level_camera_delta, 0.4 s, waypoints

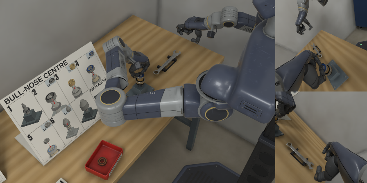R 225 925 1157, -21 96 18, -86 -27 44, 28, tips 16 17 107, 16 77 107, 6 43 74, -10 40 66, -21 39 60. L 9 964 959, -1 100 0, -75 0 -66, 5, tips 18 -33 107, 18 -60 109, 7 -45 63, -10 -43 56, -22 -41 51. Base. Camera 1077, 0 75 67, 100 0 0

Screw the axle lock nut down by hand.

R500500500500500500499t500500500i500500500m500500500r500500500l500500500 L504502499499568500495t502478486i505524482m500501501r500501500l500500500 B500500500
